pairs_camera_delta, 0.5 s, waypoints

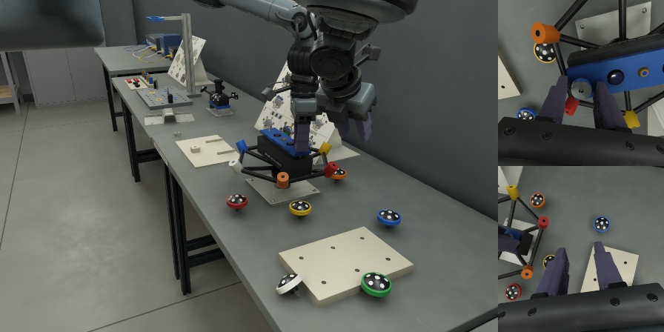R 213 -70 766, 38 55 74, 76 27 -59, 36. L 131 -58 960, 0 90 43, -3 -43 90, 37. Base. Camera 531, 0 -90 -43

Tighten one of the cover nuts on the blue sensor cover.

R: position x=+0 y=+0 z=+0 | L: position x=+0 y=+0 z=+0 rotation rx=+0.0 ry=-36.4 rz=-17.1 | base forward=+0 left=+0 turn_left=+0.0
